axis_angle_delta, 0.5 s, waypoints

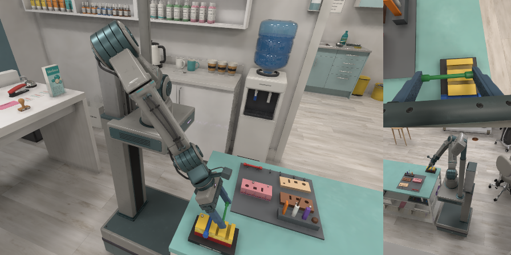R 472 -302 103, 58 4 -82, 6 -100 -1, 84. Base. Camera 515 -763 666, -30 81 -50, 93 37 5

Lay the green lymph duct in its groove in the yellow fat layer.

position: -0.9 -1.4 -1.6; rotation: -0.29 -0.11 -0.95 0.4; gripper: 7.5
base: 0.0 0.0 0.0
